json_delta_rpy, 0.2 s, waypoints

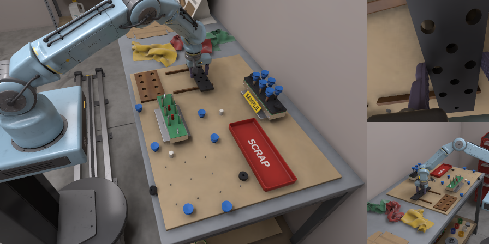R 644 237 38, 0 0 -100, 100 1 0, 58. Base. Camera 368 -617 683, 18 66 -73, 96 -27 -2

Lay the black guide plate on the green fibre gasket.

{"arm": {"position": {"x": -0.7, "y": -1.2, "z": 14.0}, "rotation": {"roll": 0.0, "pitch": -0.1, "yaw": 0.0}, "grip": 0.66}, "base": {"forward": 0.0, "left": -0.2, "turn_left": 0.0}}
